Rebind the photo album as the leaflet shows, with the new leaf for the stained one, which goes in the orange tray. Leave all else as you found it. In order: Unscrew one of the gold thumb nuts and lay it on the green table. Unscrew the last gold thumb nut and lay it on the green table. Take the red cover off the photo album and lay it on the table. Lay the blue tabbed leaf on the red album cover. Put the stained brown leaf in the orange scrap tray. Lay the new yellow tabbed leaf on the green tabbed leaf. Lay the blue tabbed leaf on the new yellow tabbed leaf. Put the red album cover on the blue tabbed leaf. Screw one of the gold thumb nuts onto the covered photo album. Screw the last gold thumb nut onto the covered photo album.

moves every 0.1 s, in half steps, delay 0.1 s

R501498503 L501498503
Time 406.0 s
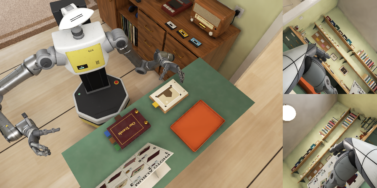C560 R399720314599483501494464407104t509490633i525612635m507613635r489613631e282745384 L549727406473489404406526523104t509510633i525388635m506387635r489387631e509814493

R501496503
R501490503e501492498 L499492502e498494499
R501484503e501484498 L499484502e498484499
R501476503e501478498 L501476503e498476499
R499470502e501472498 L501470503e498472499
R499462502e501464498 L501464503e498464499
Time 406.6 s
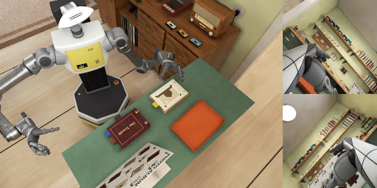C560 R399717314599483501494464407104t509490633i525612635m507613635r489613631e282742384 L549724406473489404406526523104t509510633i525388635m506387635r489387631e509811493

R501456503e501458498 L501458503e501460498
R501450503e501456498 L501450503e508456496
R501448503e501456498 L499448502e511454495
R501450503e501456498 L499452502e507456497
R501456503e501460498 L499456502e501458498
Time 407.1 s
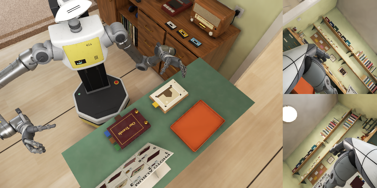C560 R399705314599483501494464407104t509490633i525612635m507613635r489613631e282730384 L549712406473489404406526523104t509510633i525388635m506387635r489387631e511800493

R501458503e501460498 L501458503e498460499
R499458502e501460498 L501460503e498460499
R499458502e501460498 L501458503e499460497
R501456503e501460498 L499456502e501458498
R499454504e501458498 L499456502e501458498
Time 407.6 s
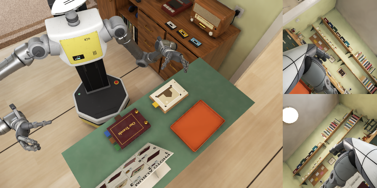C560 R399693314599483501494464407104t509490633i525612635m507613635r489613631e282719384 L549700406473489404406526523104t509510633i525388635m506387635r489387631e511788493

R499456504e501458498 L501458503e498460499
R501456503e501458498 L501458503e499458497
R501458503e502460497 L501458503e498458499
R499456502e501458498 L501456503e501458498
R499456502e501458498 L499458502e501458498
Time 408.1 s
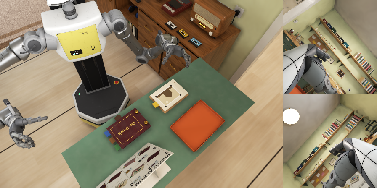C560 R399682314599483501494464407104t509490633i525612635m507613635r489613631e282707384 L549689406473489404406526523104t509510633i525388635m506387635r489387631e511777493

R501458503e501460498 L499460502e498460499
R501458503e501460498 L501458503e499460497
R501458503e501460498 L501458503e501460498
R501458503e501460498 L501460503e498460499
R501456503e501460498 L501458503e498458499
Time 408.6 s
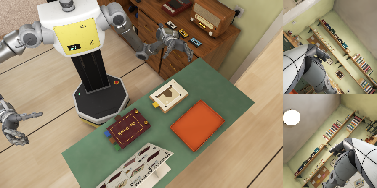C560 R399670314599483501494464407104t509490633i525612635m507613635r489613631e282696384 L549677406473489404406526523104t509510633i525388635m506387635r489387631e511765493

R499456504e501458498 L501456503e501458498
R499458504e501460498 L499458502e498460499
R501456503e501458498 L499456502e499458497
R499456502e502458497 L501456503e499458497
R499454502e501458498 L501456503e501458498
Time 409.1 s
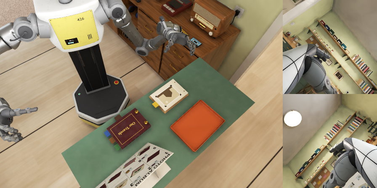C560 R399659314599483501494464407104t509490633i525612635m507613635r489613631e282684384 L549666406473489404406526523104t509510633i525388635m506387635r489387631e511754493

R501458503e502460497 L501458503e500460500
R501458503e502458497 L499458504e498460499
R501456503e501458498 L499458504e499460497
R499458504e501460498 L499458502e499460497
R499458504e501460498 L501460503e498460499
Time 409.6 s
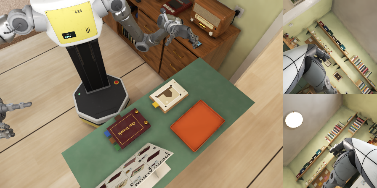C560 R399647314599483501494464407104t509490633i525612635m507613635r489613631e282672384 L549654406473489404406526523104t509510633i525388635m506387635r489387631e511742493

R501458503e502460497 L501460503e498460499
R501462503e502462497 L501462503e497462501
R501468503e501464498 L501468503e492464502
R501474503e501472498 L501474503e490472500
R499482504e501482498 L501482503e496482499
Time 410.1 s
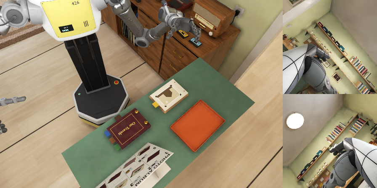C560 R399637314599483501494464407104t509490633i525612635m507613635r489613631e282662384 L549644406473489404406526523104t509510633i525388635m506387635r489387631e510732493

R501490503 L499490502e501492498
R501494503
hold
hold
hold
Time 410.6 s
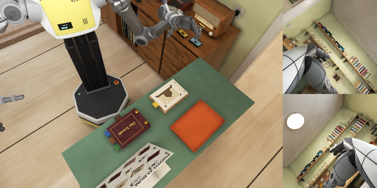C560 R399635314599483501494464407104t509490633i525612635m507613635r489613631e282659384 L549642406473489404406526523104t509510633i525388635m506387635r489387631e509729493

R501500503
R506510502509498501500
R517530504521494505500e505506496
R527552506534492507500
R535576509549492510500
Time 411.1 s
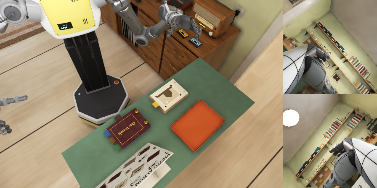C560 R402640314599485502498475403104t509490633i525612635m507613635r489613631e283660384 L549642406473489404406526523104t509510633i525388635m506387635r489387631e509729494

R540598516561490513500
R542618527572492515500e511518491
R540632537580496518500e516528491
R532644549586502523500e517524490
R524648565589506530500e519520486 L499498504
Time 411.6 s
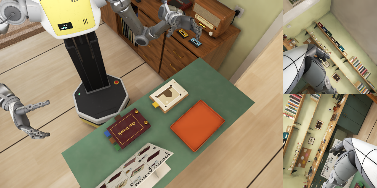C560 R413672320600496501503540409104t509490633i525612635m507613635r489613631e286666382 L549642406473489404406526523104t509510633i525388635m506387635r489387631e509729493

R510650577587512533500e519522486
R496642587582516537500
R480632593575520542500
R467614594566524545500
R459594588556524546500e523522487
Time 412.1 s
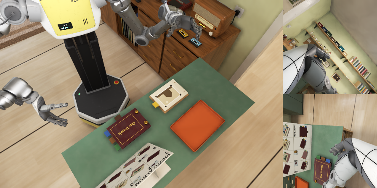C560 R411713342595530494470589465104t509490633i525612635m506613635r489613631e290673380 L549642406473489404406526523104t509510633i525388635m506387635r489387631e510729494

R455576580545524543500e522524489
R455558569533522540500e520520489
R461540553523516533500e518516491
R468526539516512526500
R480514522510508517500
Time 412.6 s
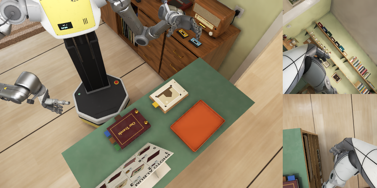C560 R399732360577563491437578504104t509490633i525612635m506613635r489613631e294678379 L549642406473489404406526523104t509510633i525388635m506387635r489387631e509729494

R490504510
hold
hold
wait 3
R501496503
hold
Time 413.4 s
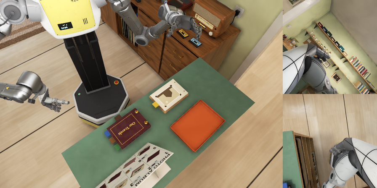C560 R397733362574567491434574508104t509490633i525612635m506613635r489613631e295679378 L549642406473489404406526523104t509510633i525388635m506387635r489387631e509729494

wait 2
Ri499500500m500497500
Ri497500500m499479497r499486501
Ri494500500m499449481r499458493
Ri493500500m500442455r500436464
Rm501462452r501450446
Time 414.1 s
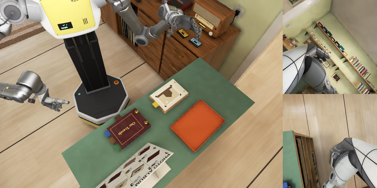C560 R397733362574567491434574508093t509490633i521612635m506585630r488593631e295679378 L549642406473489404406526523104t509510633i525388635m506387635r489387631e509729494

Rm501487468r502477455
hold
Rm500499496r501499493
Rr500500495
Rm500500499 L497498501499502502500
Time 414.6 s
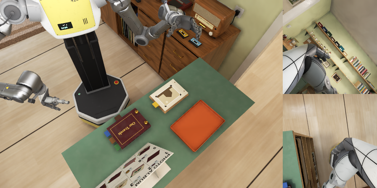C560 R397733362574567491434574508073t509490633i517611635m506547581r489543575e295679378 L549642406473489404406526523104t509510633i525388635m506387635r489387631e509729494

L489492498494506505500e502500497
L476482493488512511500e504500498
L461472490482522519500e507498497
L449464487475532529500e507496497
L439458487470540540500e507496497
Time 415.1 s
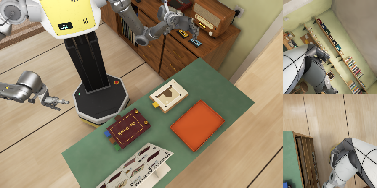C560 R397733362574567491434574508073t509490633i517611635m506547580r489543571e295679378 L544638404466479409407520530104t509510633i525388635m506387635r489387631e510729493

L435454489468548551500e508496498
L432452492465558561500e511494498
L436456495467566572500e511494498
L445462496469574583500e511494498
L457472495474580594500e513494499
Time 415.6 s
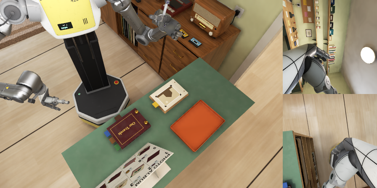C560 R397733362574567491434574508073t509490633i517611635m506547580r489543571e295679378 L526624402453432444430490571104t509510633i525388635m506387635r489387631e513727493

L472488488482586604500e513494499
L484506474488588613500e513494499
L492530458495588620500e511494498
L494556445503586626500
L490586433513582630500e512492503
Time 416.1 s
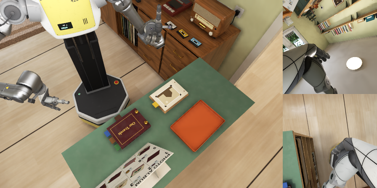C560 R397733362574567491434574508073t509490633i517611635m506547580r489543571e295679378 L522622397515404475525479595104t509510633i525388635m506387635r489387631e516726493

L482614424519576632500e513492506
L469636425526566632500e516488509
L452654433534558630500e519486511
L436668449539546624500e522486510
L426674466543534617500e522486510
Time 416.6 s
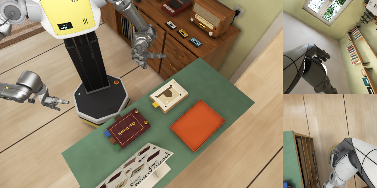C560 R397733362574567491434574508073t509490633i517611635m506547580r489543571e295679378 L517658375568478430571539558104t509510633i525388635m506387635r489387631e517724495

L420670486546522609500e522486508
L415662507550514597500e520486506
L416648523550506586500e518488505
L426628534547500573500e518488502
L436608541542496558500e516490501
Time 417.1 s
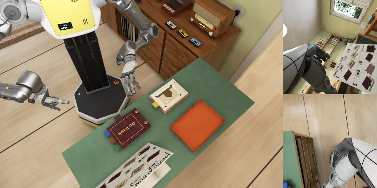C560 R397733362574567491434574508073t509490633i517611635m506547580r489543571e295679378 L493708372532565431526564572104t509510633i525388635m506387635r489387631e520723498

L446588540537496545500e514492500
L459566535531494533500e510494500
L472544527521496522500e508494498
L483524518511498512500e507496497
L494508508
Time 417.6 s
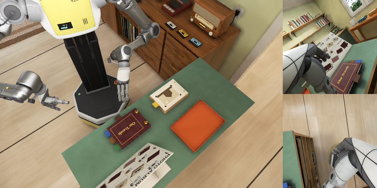C560 R397733362574567491434574508073t509490633i517611635m506547580r489543571e295679378 L479732382503590456499544590104t509510633i525388635m506387635r489387631e522721500

L501498503502500501500
hold
hold
hold
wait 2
L501498506
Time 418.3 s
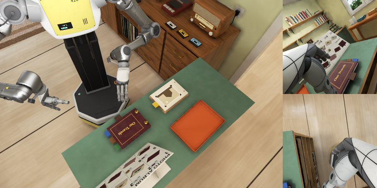C560 R397733362574567491434574508073t509490633i517611635m506547580r489543571e295679378 L478733383501591458498542591104t509510633i525388635m506387635r489387631e522721499

hold
L501498503
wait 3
Lr500509501
Lr499540495
Li501500500r500566467
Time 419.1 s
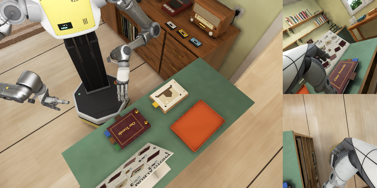C560 R397733362574567491434574508073t509490633i517611635m506547580r489543571e295679378 L478733383501591458498542591104t509510633i525388635m506387635r489394632e523721500

Lr500554446
Lr502525453
Lr501503474
hold
Lr500500496
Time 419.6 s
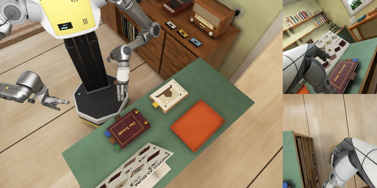C560 R397733362574567491434574508073t509490633i517611635m506547580r489543571e295679378 L478733384501591458498542591104t509510633i526388635m506387635r489457574e523721500

Lr500500498 B503500504
B511499517
B523498534
B533498549
B539498558
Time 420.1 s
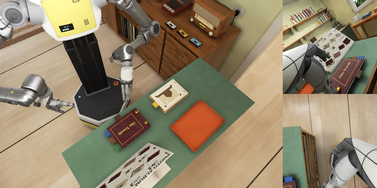C560 R407733356575567496433575503073t509490633i517611635m506547580r489543571e302679367 L486732383504590458491543590104t509510633i526388635m506387635r489457571e523721501

B541497562
B540497559
B534498550
B524499536
B512499519
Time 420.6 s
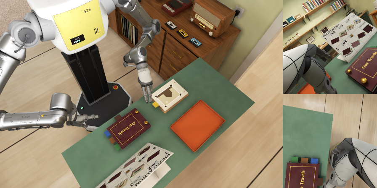C560 R441734339573567512434574489073t509490633i517611635m506547580r489543571e336679328 L513733382513591460473542587104t509510633i526388635m506387635r489457571e523721506

hold
hold
hold
hold
hold
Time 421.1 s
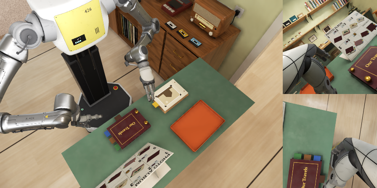C560 R444733339573567514434574487073t509490633i517611635m506547580r489543571e342679323 L515733383514591460471542586104t509510633i526388635m506387635r489457571e523721507

hold
hold
hold
hold
R512506501500498500500t500503501i499499500 L495504497503506499500t500498501i500501501m500501500
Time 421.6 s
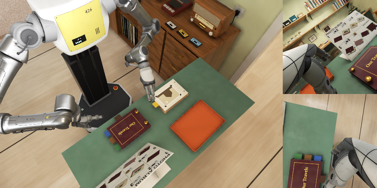C560 R444733339573567514434574488073t509490633i517611635m506547580r489543571e342679323 L515733383514591460471542586104t509510633i526388635m506387635r489457571e523721507

R524518500499496502500t500508502i499494502 L491512492507512500500t501496501i500504501m500504500
R546532497499494502500t500525504i500477504m500500498r500501498 L485522487514518500500t501495501i500505501m500505500
R564546498501492503500t500502500i500501500m501500500r500501500 L478526482519524501500t501495500i500504500m500506500
R578554496499490504500t500498498i500503498m500500501 L476528479519528501500t501494500i500503498m500505500
R583560496498490503500t500496497i500504497m500500501r500500501 L476528479519528501500t501493500i500502498m500506500
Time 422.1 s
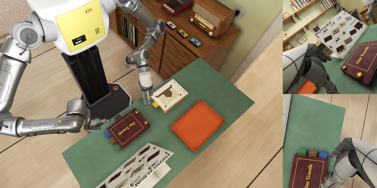C560 R456742338571568518434573484055t511502636i516600637m507547579r489544571e352686322 L511739379508595469485532594093t510505634i525398638m506394635r489457571e531718501

R577560497498490503500t501505499i500494499 L475528480519528501500i500503498m500508500
R569558499498490503500t501509500i500492500 L474528482520528502500t501496499i500504499m500509500
R552554499498492503500t502510500i500491500 L474528482520528502500t501494500i500507500m500510500
R530546499t502510500i500490500 L475528480519528501500t501491500i500509500m500510500
R512536501t502510500i500490500 L471528478519528501500t502490500i500510500m500511500
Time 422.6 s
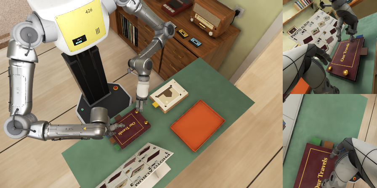C560 R474758337567571524433571477042t512510634i516590636m507547580r489544571e374696323 L504748374502599486511513598072t511494634i525405636m506407635r489457571e543711486

R502528501498500499500t502510500i500494500 L473528479519526501500t502490500i500511500m500511500
R502522501t502509500i500497501 L480522484516520501500t502490500i500510500m500505500
R503516502t501508500i499499501 L488514489511522502500t501492500i500505500m500504500
Rt501508500i499501501 L493508495504550501500t500497500i500503500
Rt501509500i499502502 L498504499502580501500t500501500m500501500
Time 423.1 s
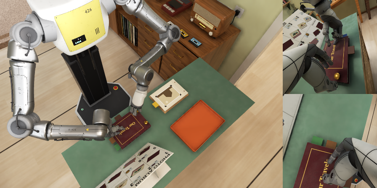C560 R475763336566571523433570477017t514524634i517567633m507547580r489544571e376698324 L498754370501600500536500593045t514480634i525419636m506419635r489457571e550704471

Rt501512497i501492498m500500499r500500499 L502500501502592501500t500494499i500505499m500504499r500500499
Rt503529490i504475490m500500497r500500497 L504498501501594503500t500499500i500501500m500501500r501500500
Rt504537483i506467482m500500496r500500497 L503498499501594503500t500496500i500502500m500502500r501500500e522394394
Rt502522490i502481490r500500497 L500498500502594501500t500501500i500498500m500499500r500500501
Rt498488504i495517506m500500503r500500503 L496496502502596501500
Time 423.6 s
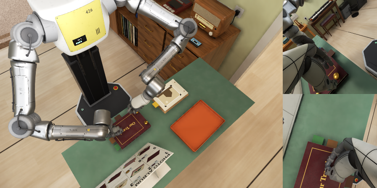C560 R476764337567571523433571477000t518543630i521553630m507547577r489544568e376699325 L499756370501600499595499533039t514477634i525422635m506421635r490457571e563675449

R496498502 L496496502502598501500
Ri497515505m500500502 L497500501502598501500
Ri498508502m500500501 L497502501503598499500
Ri498509502 L497502501503596499500
Ri498510501 L497502501503596499500e443494417
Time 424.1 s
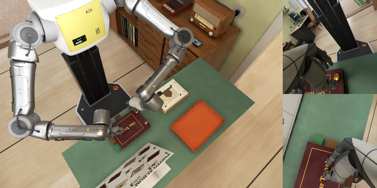C560 R475764337567571523433571477007t515531634i518563634m507547580r489544572e376699325 L499756370499600499583500445041t514478634i525420635m506421635r489457572e555671426

Ri498511501 L496502502501598498500
Ri498513502 L498502503501598496500
Ri497513503 L499502502501596496500e449490440
Ri497514503 L499502502501590498500
Ri497515503 L499500502501556498500
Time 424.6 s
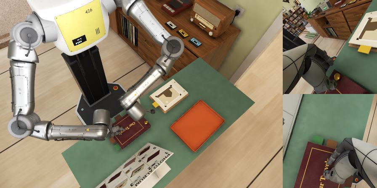C560 R475763337567570523434571477008t515531634i517565634m507547580r489544572e376699325 L499757370499600500508500400041t514478634i525420635m506421635r489457572e542669409

Ri497516502 L499500502499520497500
hold
Ri497517503
Ri497518503
Ri497518503 L500506500
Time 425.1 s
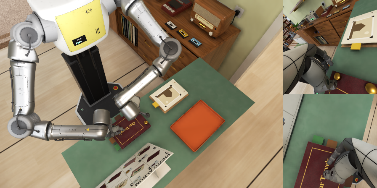C560 R476763337567570523434571477009t515531634i517566634m507547580r489544572e376699324 L499757370500600500491500400041t514478634i525420635m506421635r489457572e539668405

Ri497519502 L501516498
L502524497
Ri497520502 L504528498
L503522499
Ri497521502 L499512502
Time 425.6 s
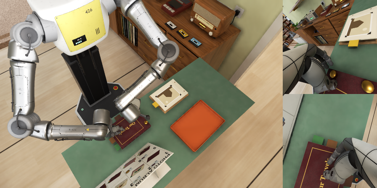C560 R476763337567570523434571477009t515531634i517566635m507547580r489544572e376698324 L499763369500600500491500400041t514478634i525420635m506421635r489457572e537671405

Ri496522502 L499504502
hold
Ri496523502
Lt500497500i500503500m500503500
Ri496524502 Lt501496500i500504500m500504500
Lt501496500i500504500m500504500
Ri496525502 Lt501497500i500504500m500504500
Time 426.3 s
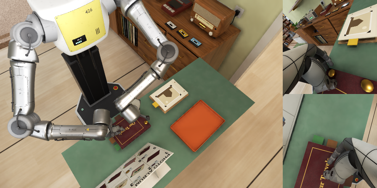C560 R476763337567570523434571477010t515531634i517567635m507547580r489544572e376698324 L499764369500600500491500400037t514476634i525423635m506423635r489457572e536673405

Lt500497500i500504500m500504500
Lt500497500i500504500m500504500
Ri496526502 Lt500497500i500504500m500504500
Lt500497500i500504500m500504500
Lt500497500i500504500m500504500
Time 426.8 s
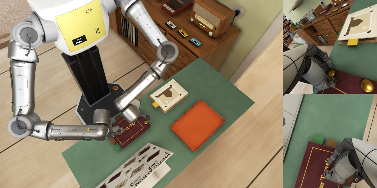C560 R476763337567570523434571476010t515531634i517568635m507547580r489544572e376698324 L499764369500600500491500400026t515471634i525429635m506429635r489457572e536673405

Lt501497500i500504500m500504500
Ri496526502 Lt501497500i500504500m500504500
Lt501497500i500504500m501504500
Lt500501500i500504500m500499500
Ri495527501 Lt500498500i500501500m500501500
